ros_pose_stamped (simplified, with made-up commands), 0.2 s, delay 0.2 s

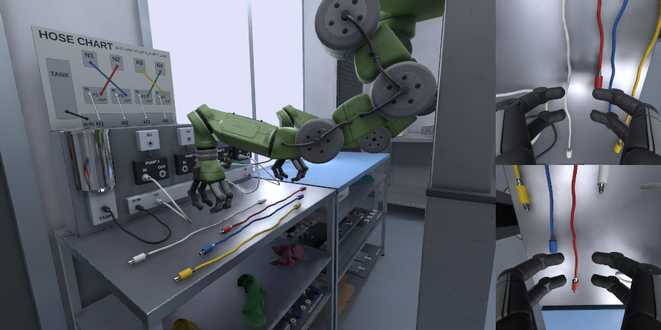R 396 -97 915, 0 -1 -100, 100 0 0, 36, tips 18 -26 131, 18 26 130, -18 26 130, -18 -26 131. L 422 299 912, 0 0 -100, -100 0 0, 36, tips 18 26 131, 18 -26 131, -18 -26 130, -18 26 131. Base. Camera -100 747 1163, 63 -75 -18, -77 -64 -5
right_pose: {position: {x: 0.3962, y: -0.0969, z: 0.9147}, orientation: {x: 0.709, y: 0.706, z: -0.003, w: 0.001}}
right_gripper: {position: 0.0359}
right_thumb: {thumb_x: 0.0182, thumb_y: -0.0261, thumb_z: 0.1308}
right_index: {index_x: 0.0184, index_y: 0.0258, index_z: 0.1304}
right_middle: {middle_x: -0.0184, middle_y: 0.0260, middle_z: 0.1305}
right_ring: {ring_x: -0.0184, ring_y: -0.0258, ring_z: 0.1308}
left_pose: {position: {x: 0.4222, y: 0.2985, z: 0.9123}, orientation: {x: 0.705, y: -0.709, z: 0.000, w: 0.001}}
left_gripper: {position: 0.0358}
left_thumb: {thumb_x: 0.0181, thumb_y: 0.0259, thumb_z: 0.1307}
left_index: {index_x: 0.0184, index_y: -0.0259, index_z: 0.1307}
left_middle: {middle_x: -0.0184, middle_y: -0.0257, middle_z: 0.1304}
left_ring: {ring_x: -0.0184, ring_y: 0.0258, ring_z: 0.1306}
base: {forward: 0.0000, left: 0.0000, turn_left: 0.000}

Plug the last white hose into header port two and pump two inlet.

right_pose: {position: {x: 0.3958, y: -0.1033, z: 0.9142}, orientation: {x: 0.709, y: 0.705, z: -0.001, w: -0.001}}
right_gripper: {position: 0.0356}
right_thumb: {thumb_x: 0.0182, thumb_y: -0.0260, thumb_z: 0.1308}
right_index: {index_x: 0.0184, index_y: 0.0259, index_z: 0.1303}
right_middle: {middle_x: -0.0184, middle_y: 0.0261, middle_z: 0.1304}
right_ring: {ring_x: -0.0184, ring_y: -0.0259, ring_z: 0.1307}
left_pose: {position: {x: 0.4218, y: 0.2921, z: 0.9146}, orientation: {x: 0.705, y: -0.709, z: -0.002, w: -0.002}}
left_thumb: {thumb_x: 0.0181, thumb_y: 0.0258, thumb_z: 0.1308}
left_index: {index_x: 0.0184, index_y: -0.0259, index_z: 0.1306}
left_middle: {middle_x: -0.0184, middle_y: -0.0258, middle_z: 0.1304}
left_ring: {ring_x: -0.0184, ring_y: 0.0256, ring_z: 0.1305}
base: {forward: 0.0013, left: 0.0141, turn_left: 0.000}
